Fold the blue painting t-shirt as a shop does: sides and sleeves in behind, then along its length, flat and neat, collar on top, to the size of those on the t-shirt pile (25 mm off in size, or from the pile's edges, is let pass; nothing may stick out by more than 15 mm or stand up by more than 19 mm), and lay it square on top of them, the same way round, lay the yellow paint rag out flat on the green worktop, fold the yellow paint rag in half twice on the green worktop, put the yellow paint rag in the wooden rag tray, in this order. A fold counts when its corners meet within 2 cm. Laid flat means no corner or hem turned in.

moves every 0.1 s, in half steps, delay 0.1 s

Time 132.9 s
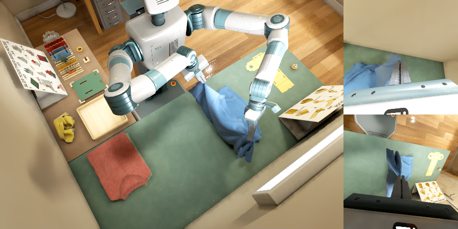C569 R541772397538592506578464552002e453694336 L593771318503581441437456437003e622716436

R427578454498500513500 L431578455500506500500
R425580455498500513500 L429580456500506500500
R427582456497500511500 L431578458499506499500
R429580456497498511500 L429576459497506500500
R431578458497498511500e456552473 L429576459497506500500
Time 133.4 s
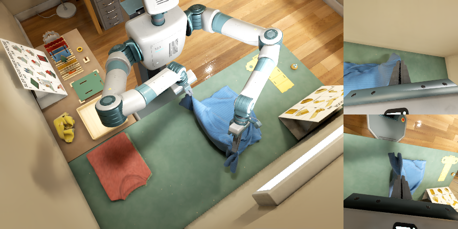C569 R526789387530595505580471552002e442705329 L579789308500581441433456440003e615724422

R429576456497500514500 L429580456499506501500
R429576456497500514500 L431580455500506500500
R431576455498500513500 L429578454
R434576452498500513500 L431574455499506499500
R445562461498500510500 L433570461
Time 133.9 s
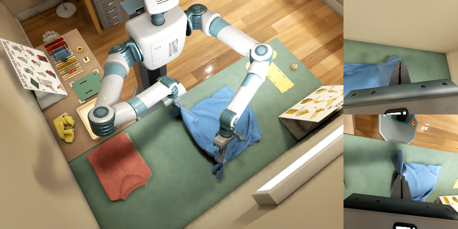C569 R511806376522597504582479553002e431717324 L564806298498581441431456442003e604734409

R465538478 L454548474497504500500
L476524489e477516481
Re504496502
hold
R501496504499500501500
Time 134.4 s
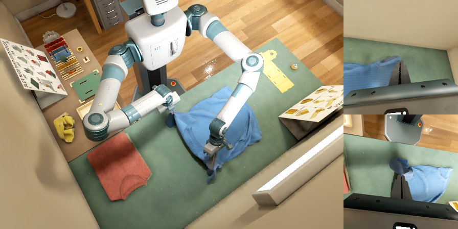C569 R505813372518598504583482553002e428720323 L556814293497580440430456444003e599738405

hold
hold
hold
hold
R504498504 L505496506
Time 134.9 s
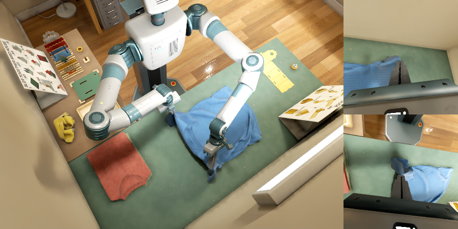C569 R505813372518598504583483553002e428720323 L556815293496580440430456444003e599738405

R505498506
L505498506
hold
hold
hold
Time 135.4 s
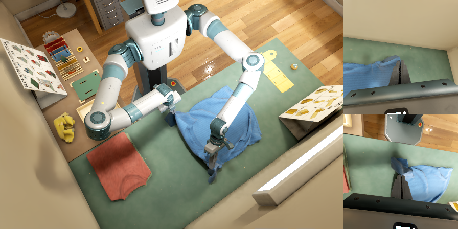C569 R506813373518598503583483553002e429720323 L557814293496580440430456444003e600738405

hold
hold
hold
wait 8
R499502501 L499500501
R496508498 L494504497500500503500
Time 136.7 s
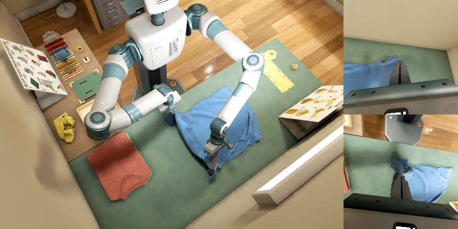C569 R506813373518598503583483553002e429720323 L557814293496580440430456444003e600738405

R487516495503498503500 L488512492
R481522491503498506500 L481520488500498506500
R471532486504498507500 L471530483498498507500
R461540482504498507500 L464538476497498508500
R453548476505498509500 L459546470497498511500
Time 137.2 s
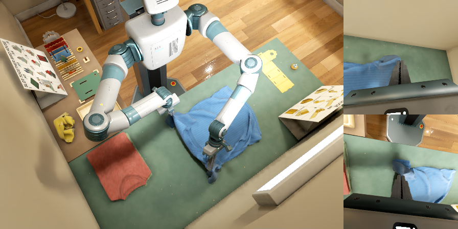C569 R501819370514599506583485554002e424725322 L552820290494580440432453444003e596743402

R449556471507498510500 L452548466495496513500
R447558470508498512500 L449552468497496514500
R447558470508498512500 L449552468497496514500
R447558470507498513500 L450552470497496514500
R447558470505498512500 L450552470495496513500
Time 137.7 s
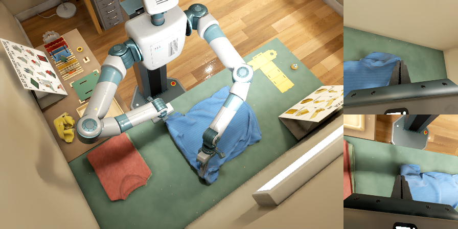C569 R491830364507599512583487554002e413734322 L543830283488578439438446443003e588755397

R447556470505498509500 L453552470495498513500
R449552471503498506500 L453550470495498513500
R449548471e444550514 L453546470495498510500
R451544471500500503500 L456542470495496510500
R453542473 L456540473497498508500
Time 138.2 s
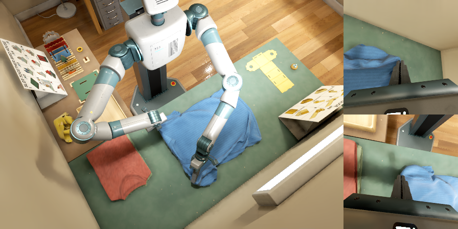C569 R480842357502599515583490555002e402744324 L532842276482576437444440443003e577767393

R453540473 L456538473497498508500
R456540476 L457538474497498508500
R457538477e451532518 L458538476497496508500
R463534477 L464534479497498508500
R467528482 L468528480498498507500
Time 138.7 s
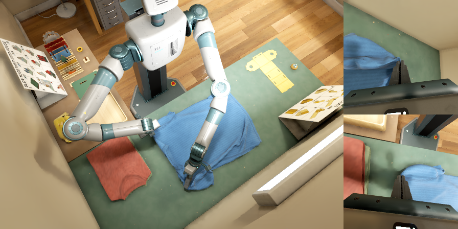C569 R470851351502599515583490555002e392750328 L523851269479574436449435443003e563777390

R472522485 L475522485497498506500
R479518489 L479516489
R485512492e483516508 L487510495497498503500e460516499
R492508497 L489504500
hold
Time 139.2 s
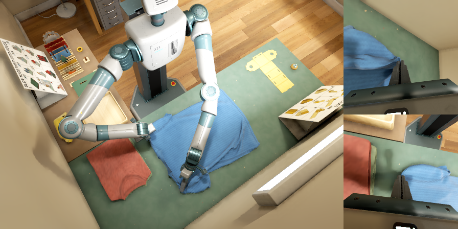C569 R465856347502599515583490555002e387753330 L518856265477572435452433443003e553782389

hold
R499498501
hold
hold
hold
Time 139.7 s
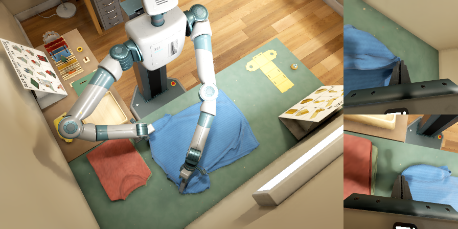C569 R464856347502599515583490555002e386754331 L517856265477572434453433443003e552782389

hold
hold
L500496508
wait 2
L501494507
hold
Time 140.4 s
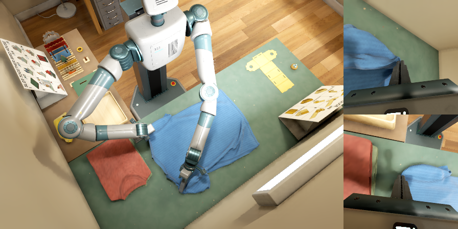C569 R464856347502599515583490555002e386754331 L518856265477572434453433443003e553782389

hold
hold
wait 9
R501498501500500500509 L500498506500500500509
hold
R500498503500500500512 L500496506500500500511
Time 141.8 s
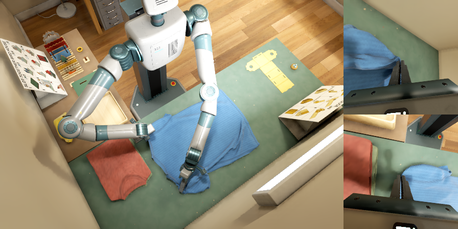C569 R464856347502599515583490555011e387754331 L518856265477572435453433443012e553782389

hold
R501498504500500500512 L500494506500500500512
R501494504 L501492507
R503488503500500500505 L501486510500500500505
R500476503 L504474513
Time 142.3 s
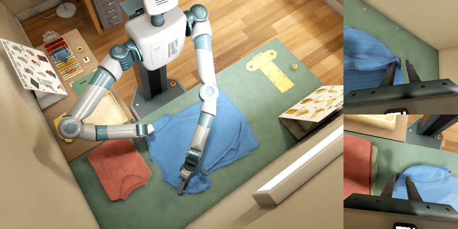C569 R464856347502599515583490555041e386753331 L517856265477572435453433443041e554781389

R500462503500500500505 L505462517500500500505
R501448504 L508448520
R501438504500500500505 L511436523500500500505
R503434503 L516430529
R503434500e494472505 L520428533
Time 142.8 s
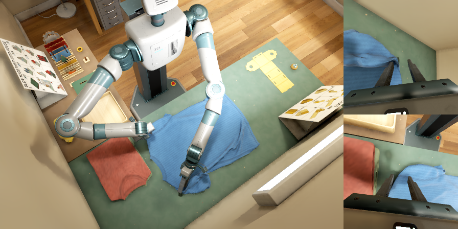C569 R464847347502599515583490555051e383750332 L519846268477572435453433443050e565772389

R510438493499508501500 L532430546506498497500e567442514
R519442488496518501500 L545432562516492493500
R526448484494526503500 L557434578524488491500
R530452480493530504500 L568434587529486490500
R533454477496532504500 L573432596530486488500
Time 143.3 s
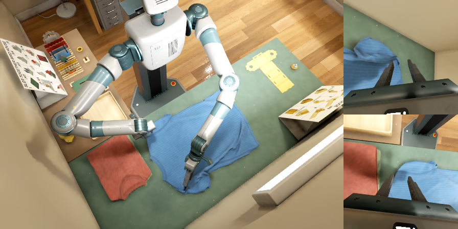C569 R468834345503599513588492546051e385744332 L528832279483578440453440435050e580755393

R533456477494534503500 L576430599530486488500
R533456477494534503500 L574428600530486488500
R532456476493534504500 L572430597532484487500
R531456474493532504500 L570430599532484487500
R531456474494532503500 L570432599532484487500
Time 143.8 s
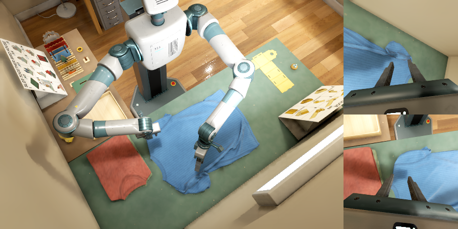C569 R475825339503600508597496523051e391739329 L543817299497590456457459419050e592737400

R532456476494532503500 L573430599532486487500
R532456476494532503500e537468490 L571428600531486490500
R533456477493532504500 L573426599531484490500
R533454477494534503500 L570426599531484490500e513438532
R536454477494534503500 L569428597532484487500
